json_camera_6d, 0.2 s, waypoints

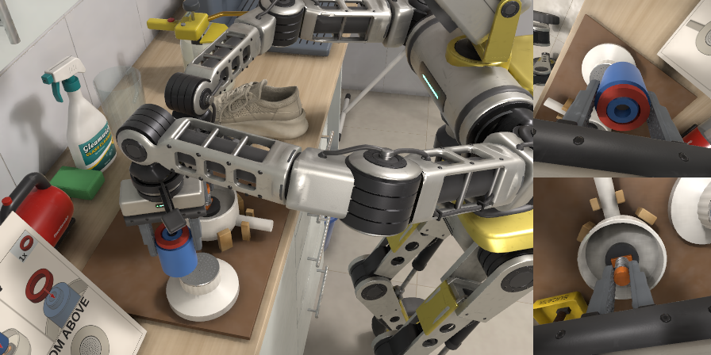R -114 22 1017, 5 74 67, -27 66 -70, 18. L -138 99 831, 5 73 68, -99 13 -7, 55. Base. Camera 808, -5 -74 -68
{"right": {"position": [-0.114, 0.022, 1.017], "rotation": [0.961, 0.149, -0.235, -0.274, 0.656, -0.703], "gripper": 0.018}, "left": {"position": [-0.138, 0.099, 0.831], "rotation": [0.135, 0.667, -0.733, -0.989, 0.129, -0.066], "gripper": 0.055}, "base": [0.000, 0.000, 0.000]}

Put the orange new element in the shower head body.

{"right": {"position": [-0.115, 0.023, 1.018], "rotation": [0.961, 0.151, -0.233, -0.273, 0.663, -0.697], "gripper": 0.017}, "left": {"position": [-0.138, 0.100, 0.831], "rotation": [0.136, 0.667, -0.733, -0.989, 0.130, -0.065], "gripper": 0.041}, "base": [0.000, 0.000, 0.000]}
